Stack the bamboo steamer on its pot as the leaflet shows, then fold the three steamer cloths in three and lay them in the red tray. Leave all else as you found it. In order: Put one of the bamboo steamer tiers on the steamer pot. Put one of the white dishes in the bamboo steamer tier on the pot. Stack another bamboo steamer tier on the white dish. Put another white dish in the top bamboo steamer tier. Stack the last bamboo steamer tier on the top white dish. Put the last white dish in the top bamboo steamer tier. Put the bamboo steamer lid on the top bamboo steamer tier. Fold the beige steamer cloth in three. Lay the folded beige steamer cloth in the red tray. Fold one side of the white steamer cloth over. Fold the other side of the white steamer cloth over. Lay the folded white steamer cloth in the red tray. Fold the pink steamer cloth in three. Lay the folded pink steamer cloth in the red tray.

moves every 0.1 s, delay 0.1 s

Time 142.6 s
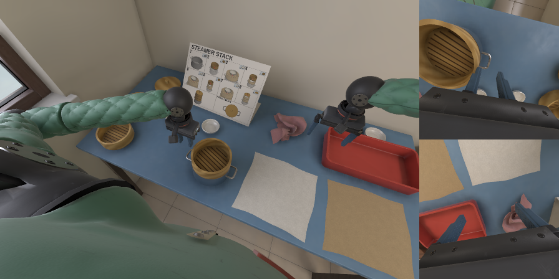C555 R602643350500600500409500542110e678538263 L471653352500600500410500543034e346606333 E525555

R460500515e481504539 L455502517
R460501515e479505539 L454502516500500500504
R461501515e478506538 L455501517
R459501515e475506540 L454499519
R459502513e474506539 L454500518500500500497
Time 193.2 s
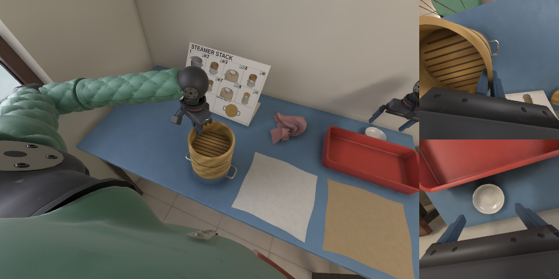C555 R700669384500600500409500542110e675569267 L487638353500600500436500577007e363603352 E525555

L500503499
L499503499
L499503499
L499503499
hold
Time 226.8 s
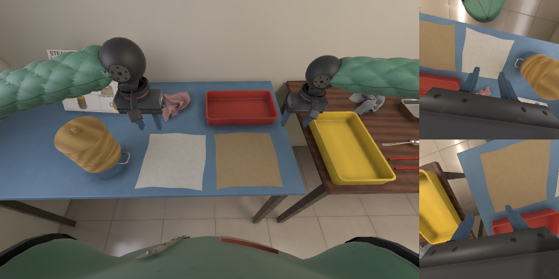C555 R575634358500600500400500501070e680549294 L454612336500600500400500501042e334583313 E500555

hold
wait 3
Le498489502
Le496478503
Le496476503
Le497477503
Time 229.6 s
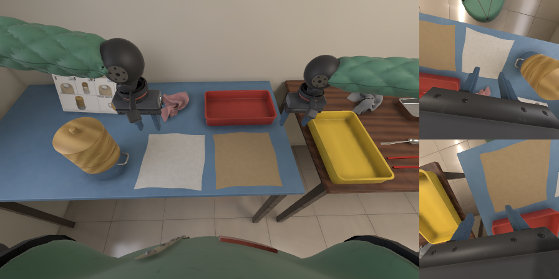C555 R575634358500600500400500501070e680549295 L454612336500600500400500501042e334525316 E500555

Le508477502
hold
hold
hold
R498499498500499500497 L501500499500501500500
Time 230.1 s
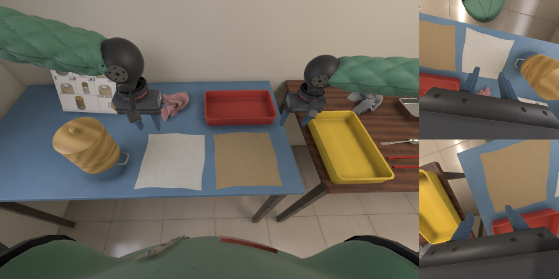C555 R575634358500600500400500501070e680549295 L454612336500600500400500501042e336516316 E500555

R498503493500493500507 L510508497500507500500
R497507488500486500500 L520516495500514500500
R497510487500483500497 L525519494500517500500e529504533
R497510487500483500500 L525519494500518500503
R496509487500483500500 L523520493500517500500
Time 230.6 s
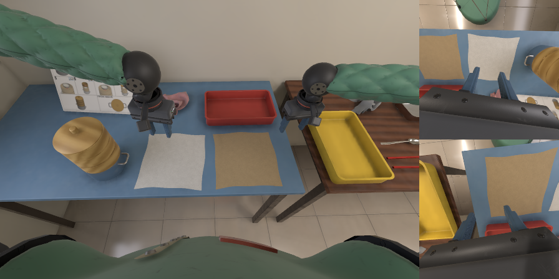C555 R574638354500600500402500481064e680551294 L463619335500600499402500522042e345517325 E500555

R495509487501482500497 L523522491501517499500
R495508488501483500497 L522520492501517499495
R495509487500483500497e497501506 L522521493500518500500e533511528
R495509487500483500500 L524520494500518500500e534510527
R496509489500483500497 L524519493500517499500e533511524
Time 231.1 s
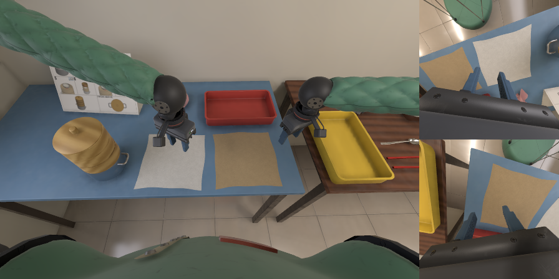C555 R571643347499600500414500450058e680552294 L476631331499600500415500553040e361522341 E500555

R496511488500483500500 L524519492500517500500
R496510487500483500497 L523519494501517500500
R496510486500483500500 L523520493500517499503
R495509487500483500496 L522519493500517499500
R495510487500484500500 L522519495500517500500
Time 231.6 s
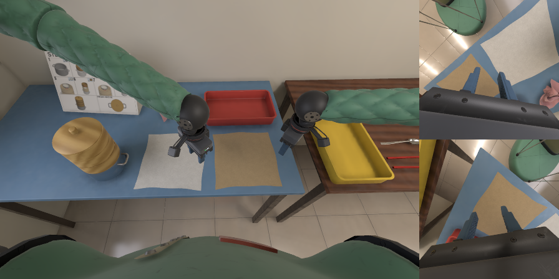C555 R569651340499600500437499422048e679555295 L490644328500600500440500580043e382530355 E500555

R496510488500484500497 L523519495500517500494
R496510487500483500500 L523519494500517499500e535512514
R495510486500483500497 L521518494501517499500
R495510486501483500500e496501507 L522519494501517500500
R496510487501483499500 L524520494500517500500
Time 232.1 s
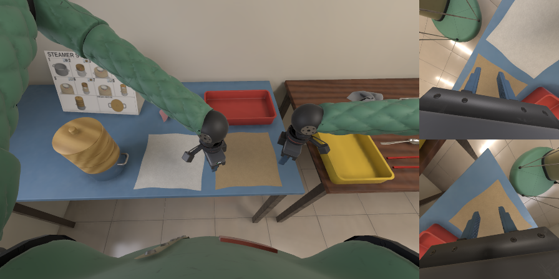C555 R567656334499600500462499407042e679557295 L502654326500600500466500594037e397535362 E500555

R496510489500483499500 L522519495500517500500
R495511488500483500497 L519520496500517499500
R495511490500483500497 L515521497500513499500
R496512491500484500497 L511521497500508500500
R497514491500488500500 L507522498501504500500e517517503
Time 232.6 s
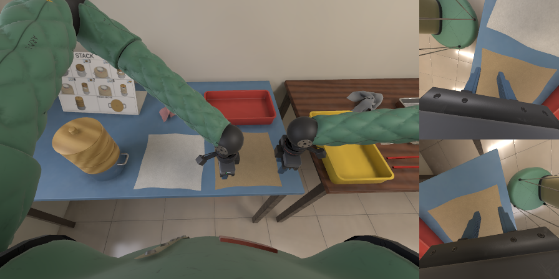C555 R565663329500600500494500400036e677559298 L512666324500600500493500600037e414543366 E500555

R498515492500492500500e496506506 L504522499e512516502
R498517494e495505508 L503522499
R498518496 L502521499
R499521497 L500522499
R499522498500500500500 L498520499
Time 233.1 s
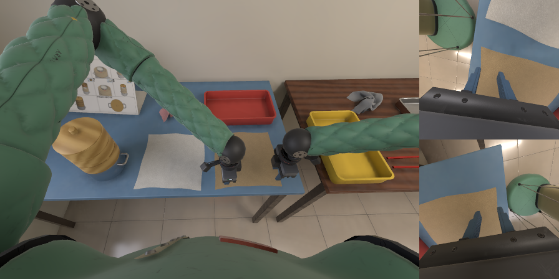C555 R564673326500600500504500400036e675563301 L515679324500600500496500600037e420552368 E500555

R499522499 L498511499
R500520500 L499503499
R499512499
hold
hold
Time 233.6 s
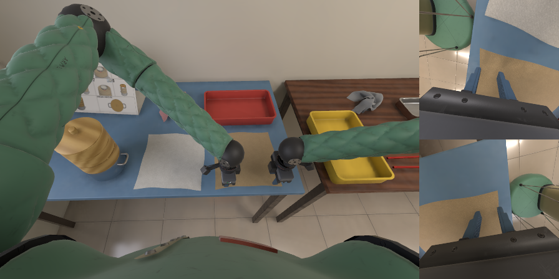C555 R564683326499600500504500400036e673568304 L515683324500600501496499600037e421557367 E500555

hold
R499503500 L499503499
R499507500 L499508498
R499509499 L499509498
R499508498e496502506 L499508498
R499507498 L500506497
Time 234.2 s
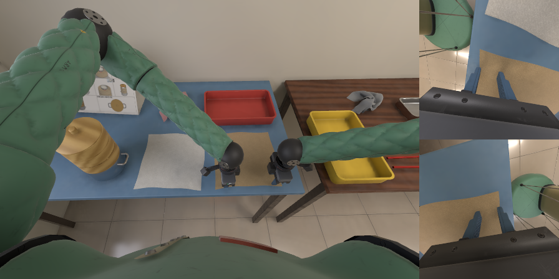C555 R564687326499600500504500400036e672570305 L515686324500600501496499600037e421561367 E500555

R499505499 L500504498
R499503499 L499503499
R499502499 L499502499
R499502499 L500502499e498505500
R499503499 L500502499e493510499
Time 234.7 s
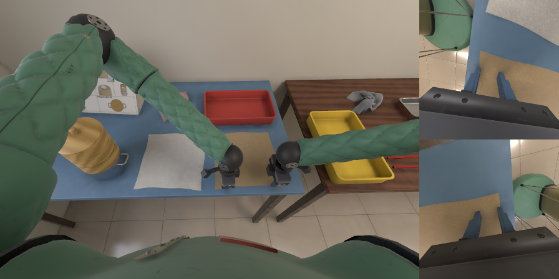C555 R564689326499600500504500400036e671571306 L515689323500600501495499600037e422562367 E500555

R499504499 L499502500e495511498
L499502500500500500497e499506499
hold
hold
hold
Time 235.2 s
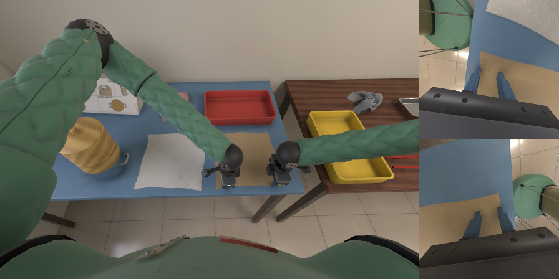C555 R565689326500600500504500400036e671571306 L515689324500600500496500600034e420565367 E500555

hold
R499503500500500500495 L498501500500500500497
R499503501 L498501501500500500492
R499503502500500500493 L498501502
R499502502500500500493 L499501503501500500496
R499503502 L498501503
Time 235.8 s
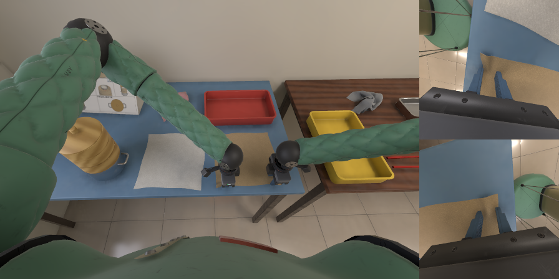C555 R565689327500600500504500400029e671571306 L515689324500600500496500600026e420565367 E500555

R499503502500500500493 L498501502500500500495
L498501502
R499502501500500500496 L498501502500500500495
R499502502 L498501501
R499502502500500500496 L499502501501500500496
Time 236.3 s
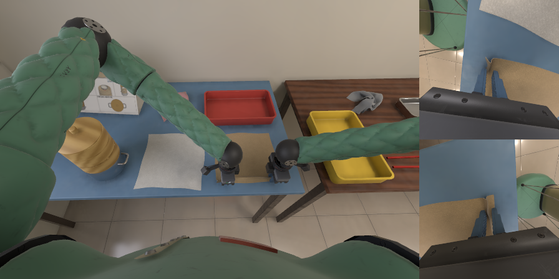C555 R564689328499600500504500400013e671571307 L515689326500600500496500600013e419564367 E500555

R500502502 L499501501
R500502502501500500497 L498501501500500500497
R500502502 L498501502
R501502501500500499505 L498501502500500500504
L498501501
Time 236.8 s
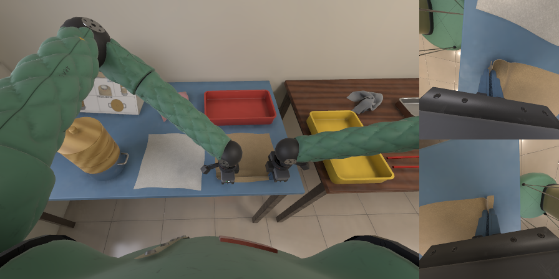C555 R564689329499600500504500400002e671571307 L515689327500600500496500600003e418564367 E500555

R500502500
R500502499500500500497 L498501499500500501497
hold
hold
hold
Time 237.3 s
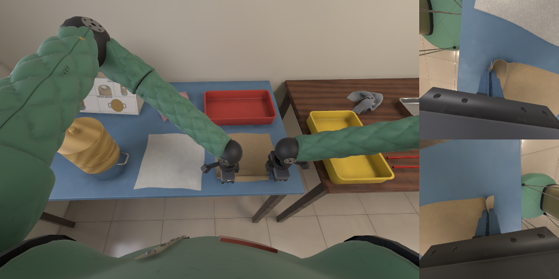C555 R564689330499600500504500400002e670571307 L515689328500600500496500600002e418564367 E500555

hold
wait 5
R500497501499500500500 L498496501499500500500
R500492503498500500500 L498492502498500500500
R500489504497500499500 L498489502497500500500
R500488504497500499500 L498487502497500500500
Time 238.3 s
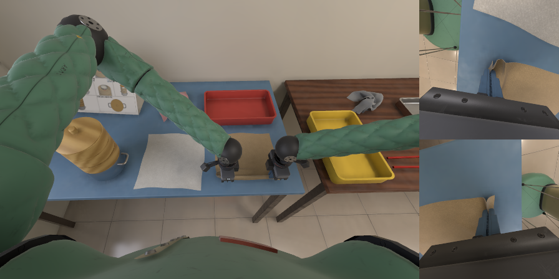C555 R564688330499600498504498400002e670569307 L515687328500600498496502600002e417562366 E500555

R499487504497500500500 L498488503497500500500e498490500
R499487503497500500500 L499490504497500500500
R499489504496500499500 L499491505496500500500
R499491506495500499500 L499491506495500500500
R500491507495500499500 L499491507495500500500
